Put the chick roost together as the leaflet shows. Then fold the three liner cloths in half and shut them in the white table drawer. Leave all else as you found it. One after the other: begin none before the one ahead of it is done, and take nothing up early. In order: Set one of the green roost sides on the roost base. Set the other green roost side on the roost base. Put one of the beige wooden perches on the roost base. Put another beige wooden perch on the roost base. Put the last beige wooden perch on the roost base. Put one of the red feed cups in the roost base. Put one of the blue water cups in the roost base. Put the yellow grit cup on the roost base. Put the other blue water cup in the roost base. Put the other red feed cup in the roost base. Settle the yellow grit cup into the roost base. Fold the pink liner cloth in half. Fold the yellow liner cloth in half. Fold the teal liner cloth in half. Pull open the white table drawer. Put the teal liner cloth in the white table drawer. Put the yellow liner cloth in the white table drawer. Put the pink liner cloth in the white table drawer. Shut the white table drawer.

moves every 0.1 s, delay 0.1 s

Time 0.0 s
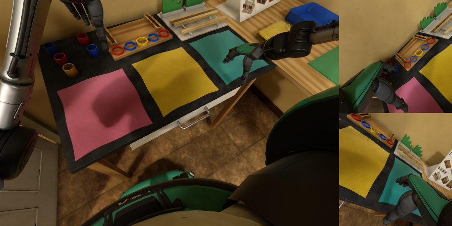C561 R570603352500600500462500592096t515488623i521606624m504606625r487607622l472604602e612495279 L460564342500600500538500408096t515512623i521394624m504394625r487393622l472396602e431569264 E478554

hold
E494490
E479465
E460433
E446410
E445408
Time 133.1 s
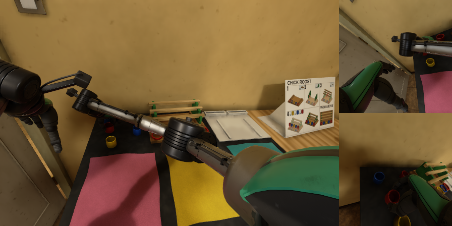C534 R444612379485599508550500587033t516521624i524569626m507569625r490542556l478542551e517567317 L433575321500600500561500421096t515512623i521394624m504394625r487393622l472396602e425579239 E462528

R500480500e502490505
R500487500
hold
hold
hold
R508499498500501500500
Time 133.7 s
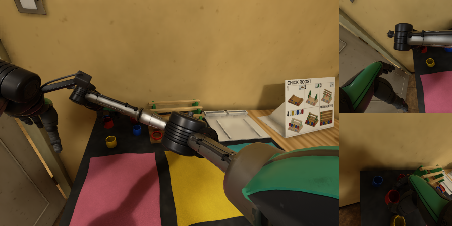C534 R444606379485599508550500587033t516521624i523569626m507569625r490543556l478542551e517564319 L433575321500600500561500421096t515512623i521394624m504394625r487393622l472396602e425579239 E462528

R517499497500502500500
R527499495500504500500
R534500494500506500500
R538500493500506500500
R538500492499506500500
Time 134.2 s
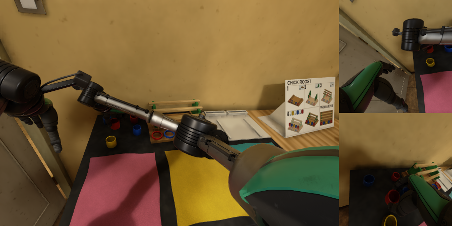C534 R454606377486598510555500584033t516521624i523569626m507569625r490543556l478542551e527567321 L433575321500600500561500421096t515512623i521394624m504394625r487393622l472396602e425579239 E462528

R538501492499506500500
R539501492499506500500t500513498
R539501493500506499500e534502502
R539500493500507499500
R538501495499506500500
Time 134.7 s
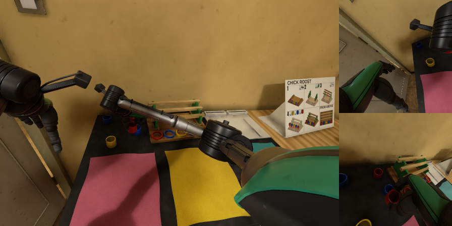C534 R474606373486598511563500578033t515521625i523569626m507569625r490543556l478542551e545571323 L433575321500600500561500421096t515512623i521394624m504394625r487393622l472396602e425579239 E462528

R538502498499504500500
R538503504
R536505507
R530507509
R523507508
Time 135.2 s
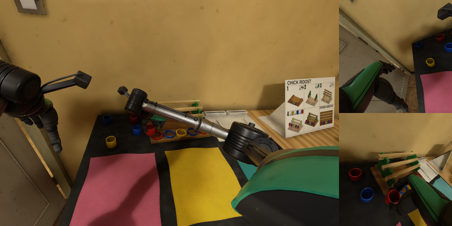C534 R493608374487598512568500574033t515521625i523569626m507569625r490543556l478542551e562571322 L433575321500600500561500421096t515512623i521394624m504394625r487393622l472396602e425579239 E462528

R513507505500501500500
R505505502
R500503501
hold
hold
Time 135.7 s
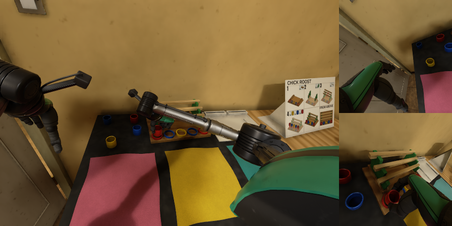C534 R499611376487598512568500573033t515521625i523569626m507569625r490543556l478542551e567571320 L433575321500600500561500421096t515512623i521394624m504394625r487393622l472396602e425579239 E462528

hold
R500500499
R499501499
R499502499
R500502499500500499500
R500502499
R500503500
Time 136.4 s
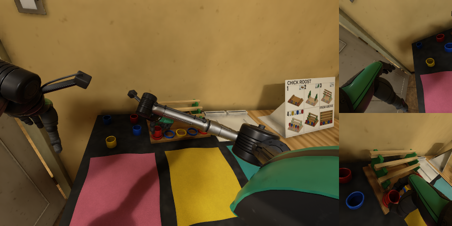C534 R499612376488599512568500573033t515521625i523569626m507569625r490543556l478542551e567571320 L433575321500600500561500421096t515512623i521394624m504394625r487393622l472396602e425579239 E462528

R500504500
R500505499
R500504499
R500504500
R500504500
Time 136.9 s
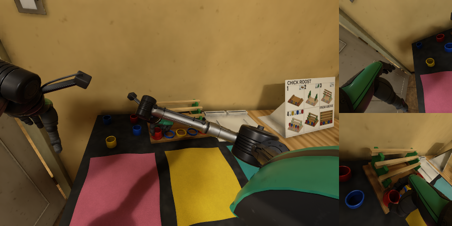C534 R499614376488599512568500573033t515521625i523569626m507569625r490543556l478542551e567572320 L433575321500600500561500421096t515512623i521394624m504394625r487393622l472396602e425579239 E462528

R500504500
R500500500
hold
R500500500
hold
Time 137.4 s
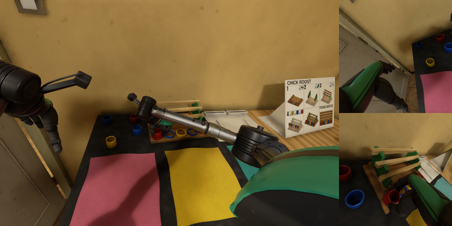C534 R499614376488599512568500573033t515521625i523569626m507569625r490543556l478542551e567572320 L433575321500600500561500421096t515512623i521394624m504394625r487393622l472396602e425579239 E462528

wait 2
Rt502511498i500493498m499496499
Rt501505499i500497499m500498499
Rt500499500i500501500m500501500
hold
Rt500498500i499502500m500502500
Rt500498500i499502500m500502500
Rt500496500i500505500m500505500
Rt500495500i500508500m500507500r500497503l500499501
Rt500498500r500498506l501498505
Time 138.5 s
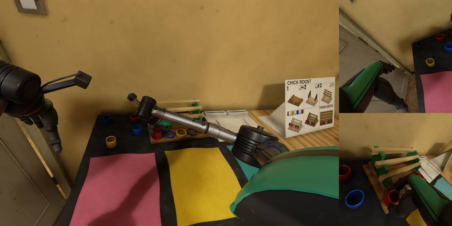C534 R499614376488599512568500573040t515517625i523572626m506572625r490543556l478542551e567572320 L433575321500600500561500421096t515512623i521394624m504394625r487393622l472396602e425579239 E462528

Ri500503499r500499505l500498504
Rr500500503l500499503
Rr500500502l501499503
Rr500500502l501499503
Rr500500502
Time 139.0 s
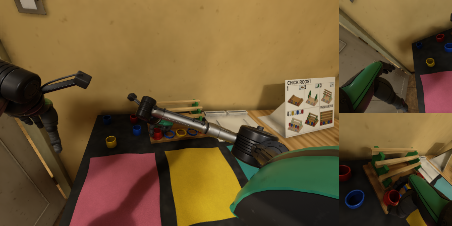C534 R499614376488599512568500573048t515515625i523578625m506578625r490540562l479539557e567572320 L433575321500600500561500421096t515512623i521394624m504394625r487393622l472396602e425579239 E462528

Rr500500502l500500502
Rr500500502
Rr500500502
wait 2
R500497499
R500494499
R500490499
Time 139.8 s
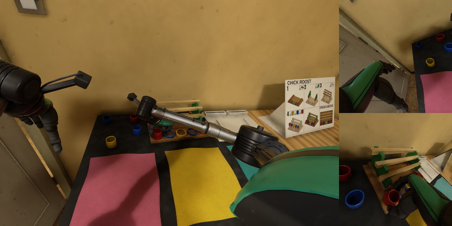C534 R499614376488599512568500573048t515515625i523578625m506578625r490540566l479539559e567572320 L433575321500600500561500421096t515512623i521394624m504394625r487393622l472396602e425579239 E462528

R501488499
R501486499
R500487500
R500489500
R500492499
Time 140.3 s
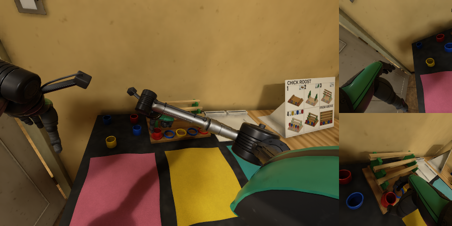C534 R499608375488599512568499573048t515515625i523578625m506578625r490540566l479539559e567571321 L433575321500600500561500421096t515512623i521394624m504394625r487393622l472396602e425579239 E462528

hold
hold
hold
R491498497499498500500t500495499i500506500m500506500
R482496494499495500500t500494499
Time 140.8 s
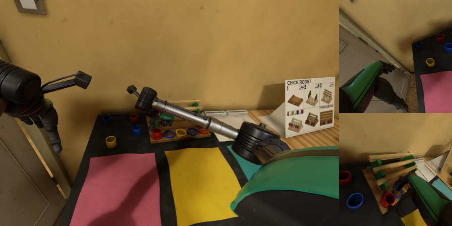C534 R499606375488599512568500573049t515515625i523579625m506578625r490540566l479539559e567570321 L433575321500600500561500421096t515512623i521394624m504394625r487393622l472396602e425579239 E462528

R470496493499492499500t500495500
R461497495499491499500
R458499500499490499500
R460502506500490500500
R471509519500492500500e475496503
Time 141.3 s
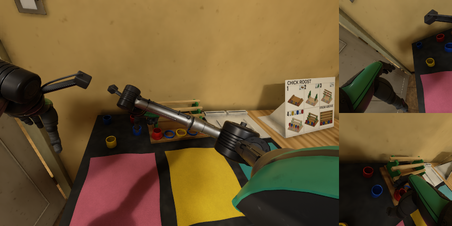C534 R482605373488599508556500583060t515509624i523584625m506584625r490540566l479539559e555572323 L433575321500600500561500421096t515512623i521394624m504394625r487393622l472396602e425579239 E462528

R481516529500495500500
R491519525500497500500
R496519514
R500517505
R500516501
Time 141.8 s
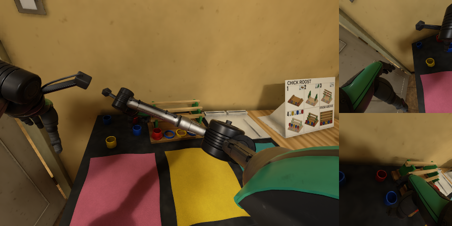C534 R474614383488599506550501586060t515509624i523584625m506584625r490540566l479539559e545571323 L433575321500600500561500421096t515512623i521394624m504394625r487393622l472396602e425579239 E462528

R500514500
R501510500
R501505500
hold
hold
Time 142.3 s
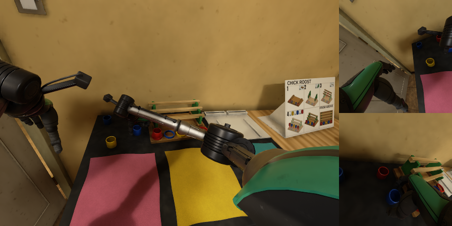C534 R474619383488599507550500586060t515509624i523584625m506584625r490540566l479539559e545574322 L433575321500600500561500421096t515512623i521394624m504394625r487393622l472396602e425579239 E462528

hold
Rt500506500i500495500m500495500
hold
Ri500495500m500495500
Rt500504500i500495500m500495500
Rt500504500i500495500m500495500
Rt500504500i500495500m500496500
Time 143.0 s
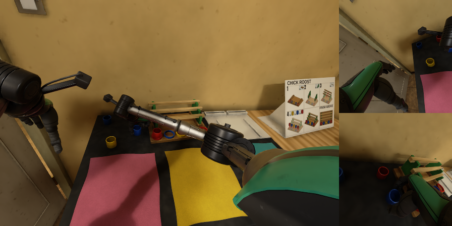C534 R474619383488599507551500586046t515516624i523577625m506577625r490540566l479539559e545574322 L433575321500600500561500421096t515512623i521394624m504394625r487393622l472396602e425579239 E462528

Rt500504500i500496500m500496500
Rt500504500i500496500m500496500
Rt500504500i500496500m500496500
Rt500505500i500496500m500496500
Rt500501500i500501500m500500501
Rt500505499i500499500m500499500
Rt501509498i500497499m500496498r500500497l500501498
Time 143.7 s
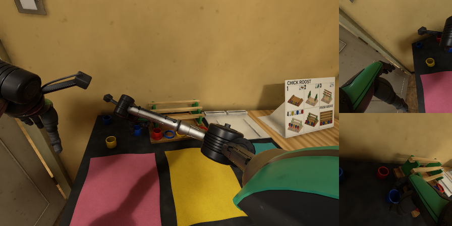C534 R474619383488599507551500586035t515521625i524571625m506571626r490540566l479539559e545574322 L433575321500600500561500421096t515512623i521394624m504394625r487393622l472396602e425579239 E462528

Rt501512498i499494499m500494498l501500497
Rr500500497l501501497
Rt501511498i499494499m500493498r500500497l501501497
Rr500500497
Rr500500497l500500498
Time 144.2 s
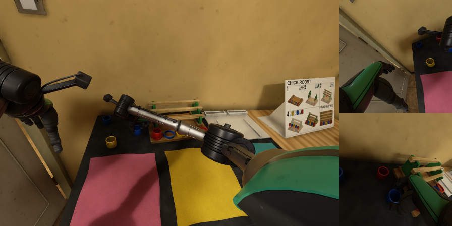C534 R474619383488599507551500586033t515522624i523571625m506571625r490541562l479540556e545574322 L433575321500600500561500421096t515512623i521394624m504394625r487393622l472396602e425579239 E462528

Rr500500497l500500498
hold
Rr500501498l500501498
hold
hold
R500495500r499501499l500501499
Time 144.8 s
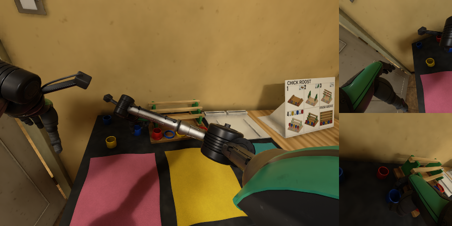C534 R474619383488599507551500586033t515522624i523570625m507571625r490541558l479541552e545574322 L433575321500600500561500421096t515512623i521394624m504394625r487393622l472396602e425579239 E462528

R500489499500499500500
R500482499
R501479499r500501499
R501475494
R503474488e508492504
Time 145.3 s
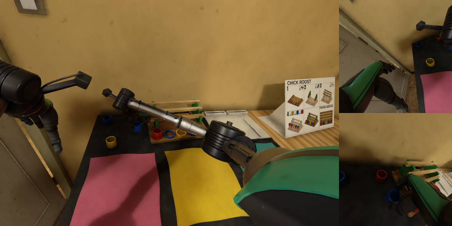C534 R474612383488599507550500587033t515522624i523570625m507571625r490542556l478542551e546572323 L433575321500600500561500421096t515512623i521394624m504394625r487393622l472396602e425579239 E462528

R510476479
R519480474
R529487474
R538495478
R544499489
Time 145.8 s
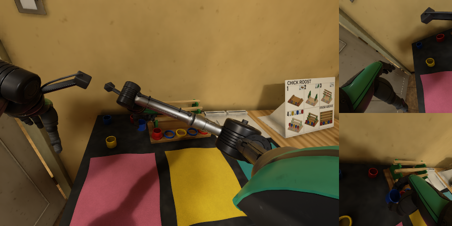C534 R483602372488599507550500587033t515522624i523570625m507571625r490543556l478542551e556570323 L433575321500600500561500421096t515512623i521394624m504394625r487393622l472396602e425579239 E462528

R546501500e546488493
R546501508
R545502512
R539510515
R530517518
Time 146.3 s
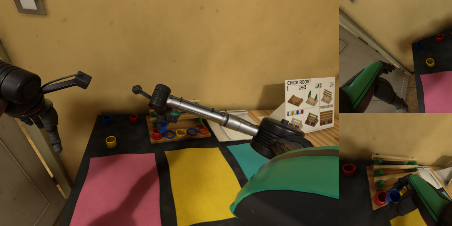C534 R506603374488599507550500587033t515522624i523570625m507571625r490543556l478542551e578565319 L433575321500600500561500421096t515512623i521394624m504394625r487393622l472396602e425579239 E462528

R518520515
R509517511
R503512506
R500507502
R500503500
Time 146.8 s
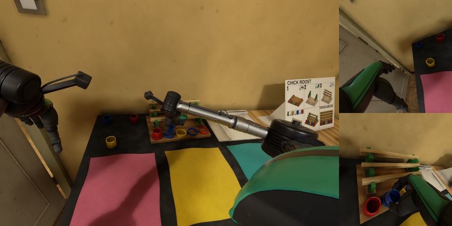C534 R513611379488599506550501587033t515522624i523570625m507571625r490543556l478542551e584563317 L433575321500600500561500421096t515512623i521394624m504394625r487393622l472396602e425579239 E462528

R500501500
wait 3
R500500500
R500502499
R500504499t500511498
R500504499
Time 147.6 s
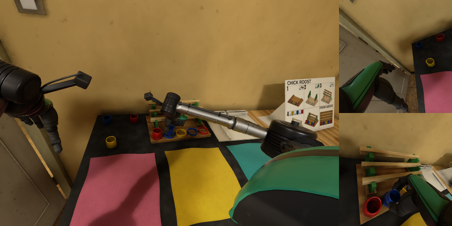C534 R513612380488599506550500587033t515522624i523570625m507571625r490543556l478542551e583564317 L433575321500600500561500421096t515512623i521394624m504394625r487393622l472396602e425579239 E462528

R500504500
R500504500
R500504500
R500504499
R500504499
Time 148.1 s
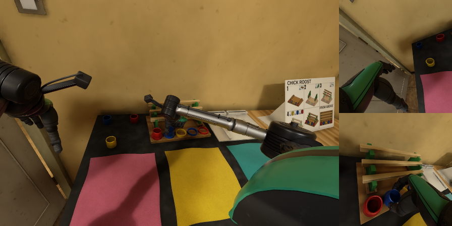C534 R513614380488599506550500587033t515522624i523570625m507571625r490543556l478542551e583564316 L433575321500600500561500421096t515512623i521394624m504394625r487393622l472396602e425579239 E462528

R500504499
hold
R500499500
hold
hold
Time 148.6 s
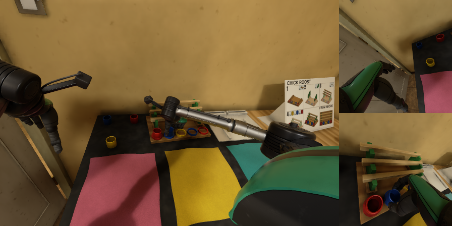C534 R513615380488599507550500587033t515522624i523570625m507570625r490543556l478542551e583565317 L433575322500600500561500421096t515512623i521394624m504394625r487393622l472396602e425579239 E462528

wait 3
Rt500506499i500497499m500497499
Rt500501500i500499500m500499500
Rt500499500i500501500m500501500
Rt500499500i500502500m500502500
Rt500498500i500503500m500502500
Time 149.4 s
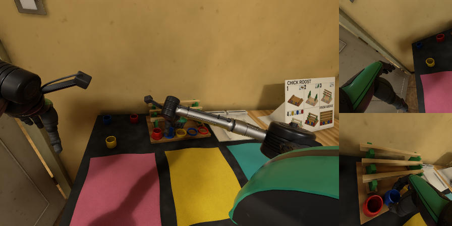C534 R513615380488599506550500587035t515521625i524571625m507571625r490543556l478542551e583565316 L433575321500600500561500421096t515512623i521394624m504394625r487393622l472396602e425579239 E462528

Rt500498500i500503500m500503500
Rt500495500i500505500m500505500r500498502l500499501
Rr500499504l501498505
Ri500503500m500503500l500499504
Rr500499506l500499503
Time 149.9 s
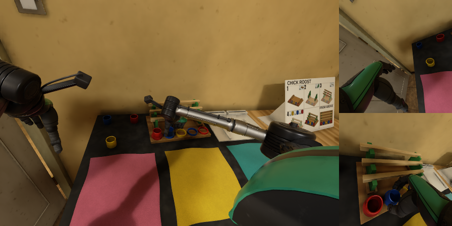C534 R513615379488599506550500587046t515516625i524577625m507577625r490541558l478540553e583565316 L433575321500600500561500421096t515512623i521394624m504394625r487393622l472396602e425579239 E462528

Rl500500502
Rr500499505
Rr500500502l500500502
Rr500500502
Rl500500502
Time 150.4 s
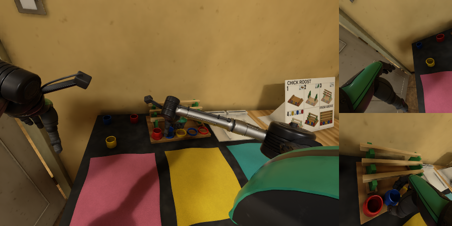C534 R513615379488599506550500587048t515515625i524578625m507578625r490540565l478540557e583565316 L433575321500600500561500421096t515512623i521394624m504394625r487393622l472396602e425579239 E462528

hold
Rl501500501
hold
Rl501499501
R500499499
R500496499
R500493499
R501489500
R501487500
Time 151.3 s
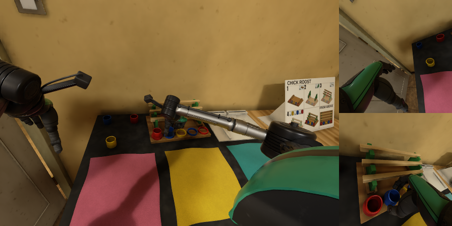C534 R513614379488599506550500587048t515515625i524578625m507578625r490540566l479539560e583564316 L433575321500600500561500421096t515512623i521394624m504394625r487393622l472396602e425579239 E462528

R500486500
R500487499
R500490499
R500494499
hold
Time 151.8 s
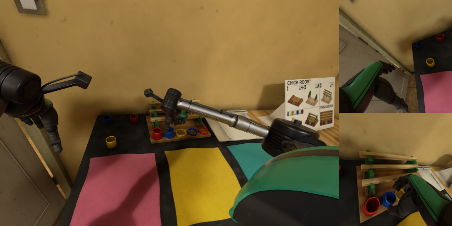C534 R513608379488599507550500587048t515515625i524578625m507578625r490540566l479539560e584563317 L433575321500600500561500421096t515512623i521394624m504394625r487393622l472396602e425579239 E462528

hold
hold
R492497495t500496500i500505500m500505500
R482495490t500494500i500507500m500507500
R470494485
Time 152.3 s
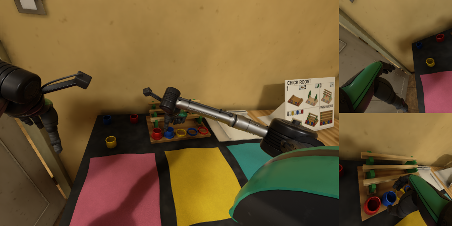C534 R511606378488599506550501587052t515513625i524580625m507581625r490540566l479539560e583563317 L433575321500600500561500421096t515512623i521394624m504394625r487393622l472396602e425579239 E462528

R462495483
R457497484
R456498487e461512508
R455499487e459509507
R455500487e458508505
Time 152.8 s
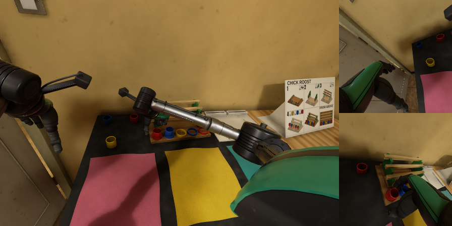C534 R491605370488599506550501587060t514509625i524584625m507585625r490540566l479539560e567570321 L433575321500600500561500421096t515512623i521394624m504394625r487393622l472396602e425579239 E462528

R455501487e457507503
R455500488
R455502489
R455505490
R456510491
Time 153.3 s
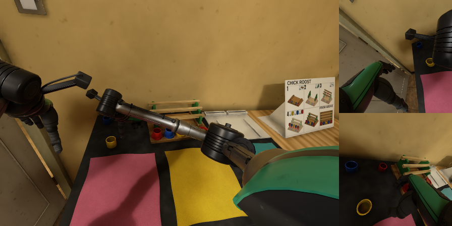C534 R467606364488599506550501587060t514509625i524584625m507585625r490540566l479539560e545573322 L433575321500600500561500421096t515512623i521394624m504394625r487393622l472396602e425579239 E462528

R458514493
R469517496
R481517497501500501500
R492517499
R498517499e499503498
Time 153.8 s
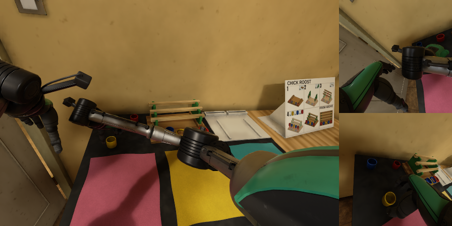C534 R451613361488599507550500587060t514509625i524584625m507585625r490540566l479539560e528575318 L433575321500600500561500421096t515512623i521394624m504394625r487393622l472396602e425579239 E462528

R500514500
R501509500
R500505500
hold
hold
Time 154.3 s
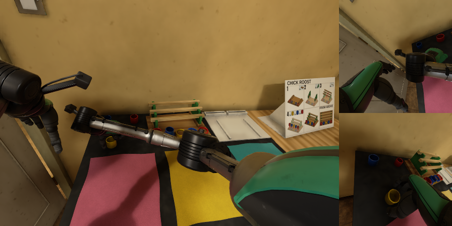C534 R451619362488599507550500587060t514509625i524584625m507585625r490540566l479539560e528576317 L433575322500600500561500421096t515512623i521394624m504394625r487393622l472396602e425579239 E462528

hold
Rt501506500i500495500m500495500
hold
Ri500495500m500495500
Rt500504500i500495500m500495500
Rt500504500i500495500m500495500
Ri500495500m500495500
